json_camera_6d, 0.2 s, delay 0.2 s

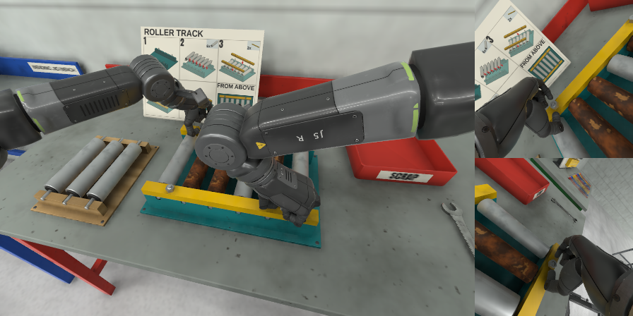R 95 104 439, 3 70 71, 99 7 -11, 17, tips 17 24 106, 17 70 108, 6 44 74, -10 40 66, -21 40 59. L -103 -83 642, 3 71 70, -48 63 -61, 17, tips 17 -24 106, 17 -70 107, 7 -43 74, -10 -40 66, -21 -39 59. Base. Camera 460, -3 -71 -71
{"right": {"position": [0.095, 0.104, 0.439], "rotation": [0.121, -0.709, 0.695, 0.992, 0.066, -0.106], "gripper": 0.017, "thumb": [0.017, 0.024, 0.106], "index": [0.017, 0.070, 0.108], "middle": [0.006, 0.044, 0.074], "ring": [-0.010, 0.040, 0.066], "little": [-0.021, 0.040, 0.059]}, "left": {"position": [-0.103, -0.083, 0.642], "rotation": [0.878, 0.320, -0.356, -0.478, 0.629, -0.614], "gripper": 0.017, "thumb": [0.017, -0.024, 0.106], "index": [0.017, -0.070, 0.107], "middle": [0.007, -0.043, 0.074], "ring": [-0.010, -0.040, 0.066], "little": [-0.021, -0.039, 0.059]}, "base": [0.000, 0.000, 0.000]}

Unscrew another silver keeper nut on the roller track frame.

{"right": {"position": [0.095, 0.104, 0.442], "rotation": [0.775, -0.463, 0.431, 0.632, 0.532, -0.563], "gripper": 0.018, "thumb": [0.017, 0.024, 0.107], "index": [0.017, 0.070, 0.108], "middle": [0.006, 0.044, 0.074], "ring": [-0.010, 0.040, 0.066], "little": [-0.021, 0.040, 0.059]}, "left": {"position": [-0.101, -0.083, 0.643], "rotation": [0.532, 0.583, -0.614, -0.846, 0.393, -0.360], "gripper": 0.017, "thumb": [0.017, -0.024, 0.106], "index": [0.017, -0.070, 0.107], "middle": [0.007, -0.043, 0.074], "ring": [-0.010, -0.040, 0.066], "little": [-0.021, -0.039, 0.059]}, "base": [0.000, 0.000, 0.000]}
